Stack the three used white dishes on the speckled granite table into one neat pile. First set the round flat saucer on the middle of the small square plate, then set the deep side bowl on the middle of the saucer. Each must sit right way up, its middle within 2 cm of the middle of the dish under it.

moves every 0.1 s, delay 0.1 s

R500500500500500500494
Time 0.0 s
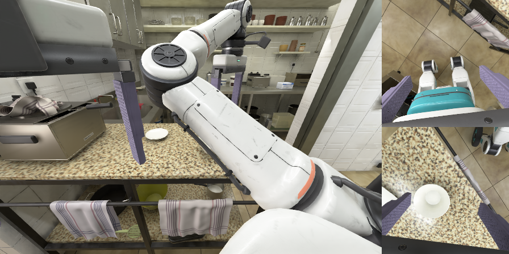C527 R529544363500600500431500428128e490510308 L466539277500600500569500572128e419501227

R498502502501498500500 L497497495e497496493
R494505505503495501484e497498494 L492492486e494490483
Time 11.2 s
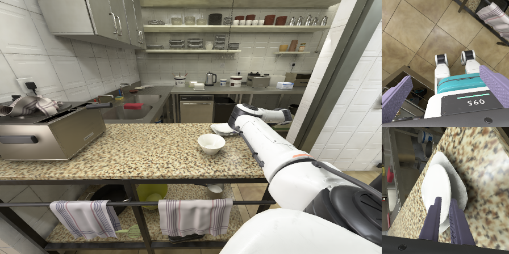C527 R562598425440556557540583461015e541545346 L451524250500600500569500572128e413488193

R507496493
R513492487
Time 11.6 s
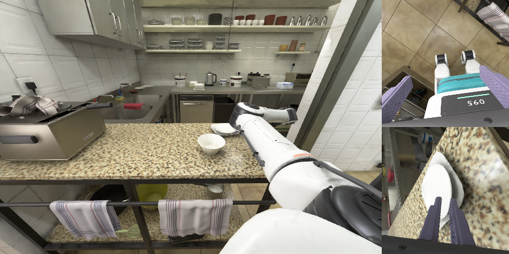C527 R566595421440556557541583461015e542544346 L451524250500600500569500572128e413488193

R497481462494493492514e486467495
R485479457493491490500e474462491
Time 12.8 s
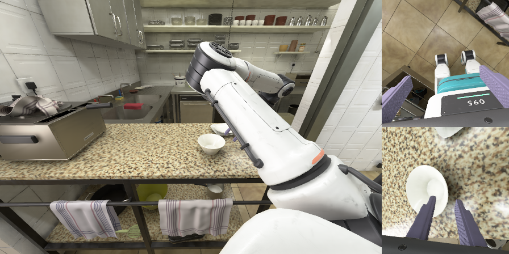C527 R541581376456588521580548464036e508508324 L451524250500600500569500572128e413488194

R499503500499499499500
R500500500
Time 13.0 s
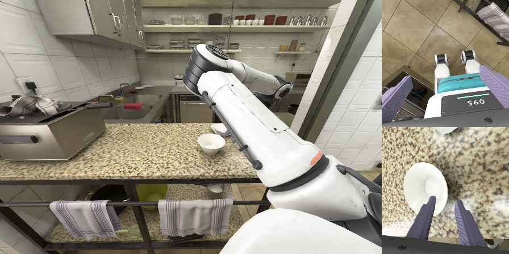C527 R541583375457588519581547464036e507509323 L451524250500600500569500572128e413488193

hold
R499502500
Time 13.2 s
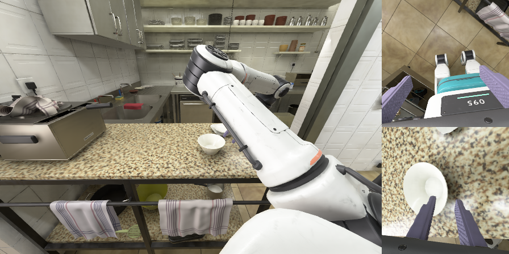C527 R541583375457589519581546464036e506509324 L451524250500600500569500572128e413488193

R495509503
R491517505
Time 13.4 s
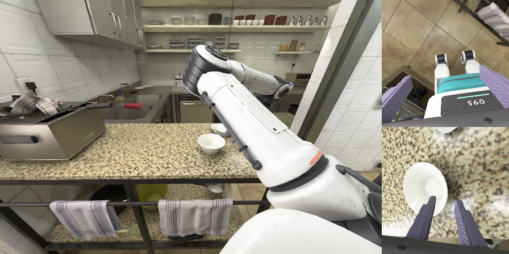C527 R540583375457589519581547464036e506509324 L451524250500600500569500572128e413488193

R488523506
R488525506
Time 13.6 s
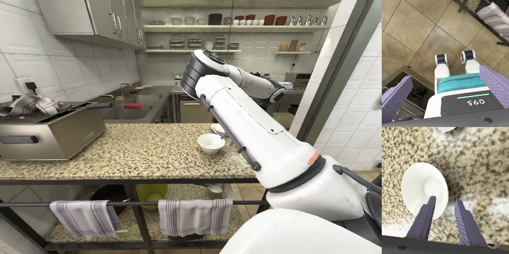C527 R538588377457589519581547464036e505511324 L451524250500600500569500572128e413488193

R490520505
R493513503500500500464
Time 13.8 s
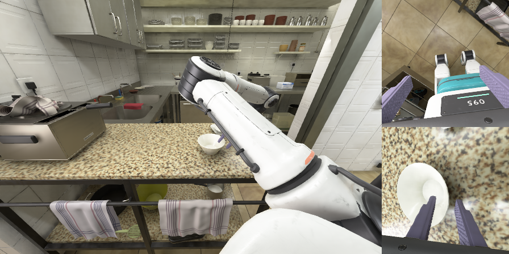C527 R535593378457589518581546464036e504514325 L451524250500600500569500572128e413488193

R497507501
R499503501
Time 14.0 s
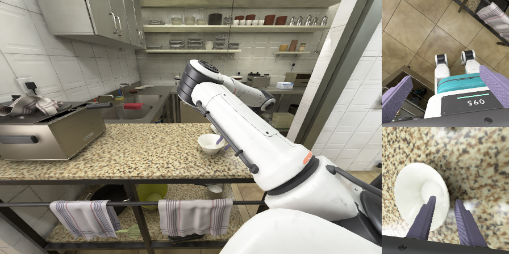C527 R534595378457589518581547464035e503516325 L451524250500600500569500572128e413488193

hold
hold
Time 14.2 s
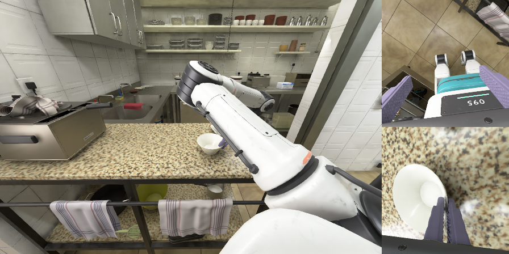C527 R534596378457588519581547464006e503516325 L451524250500600500569500572128e413488193

R500501499500500500500
hold
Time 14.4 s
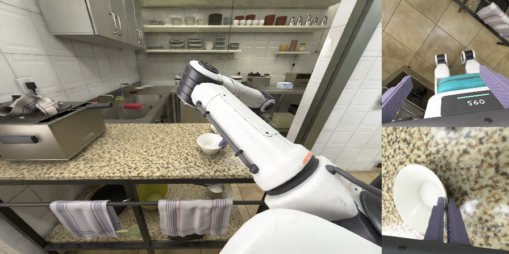C527 R534596378457588519581547464006e503516325 L451524250500600500569500572128e413488193

hold
hold
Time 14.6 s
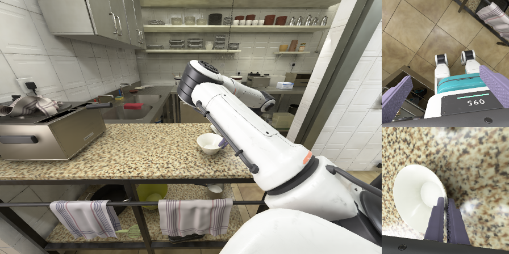C527 R534596378457588519580547464006e503516325 L451524250500600500569500572128e413488193

R500497500
R500491500
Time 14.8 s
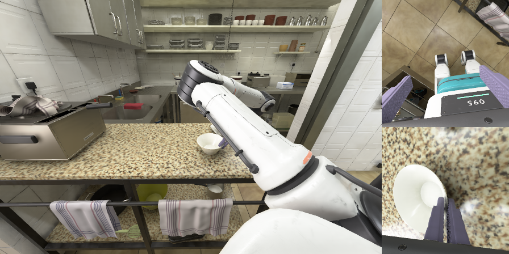C527 R534596378457588519580547464006e503516325 L451524250500600500569500572128e413488193

R499483501
R500478500
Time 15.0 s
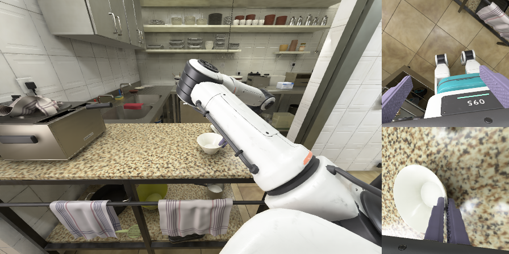C527 R534593378458589518581546464006e503515325 L451524250500600500569500572128e413488193

R500480500
R500485500
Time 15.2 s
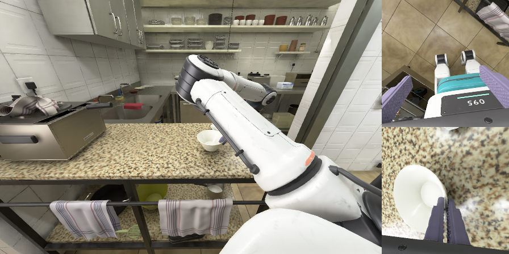C527 R534589378458589519581546464006e503513324 L451524250500600500569500572128e413488193

R500492500
hold
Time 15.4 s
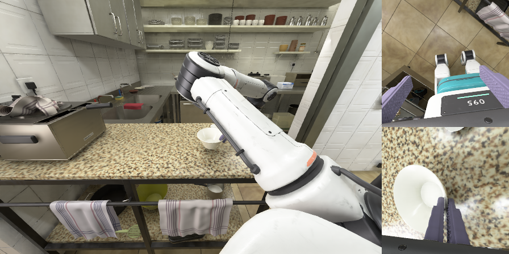C527 R534586378458589518581546464006e503512323 L451524250500600500569500572128e413488193

R500498500501500501500
R500499500
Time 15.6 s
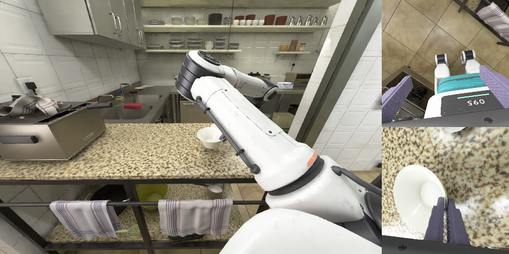C527 R534586378458589519581546464006e503512323 L451524250500600500569500572128e413488193

hold
R501499501
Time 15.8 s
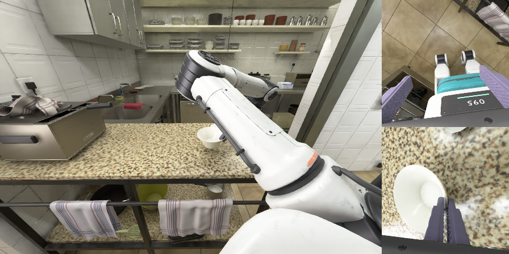C527 R534586378457588519581547465006e503511323 L451524250500600500569500572128e413488193

R505496508500503501500
R509493517500506501500
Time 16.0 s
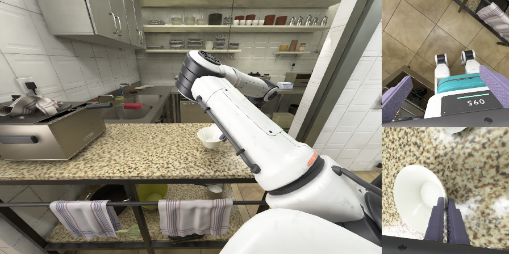C527 R534586379457588519581547464006e503512323 L451524250500600500569500572128e413488193

R515491527501508501500
R520490534501510501500
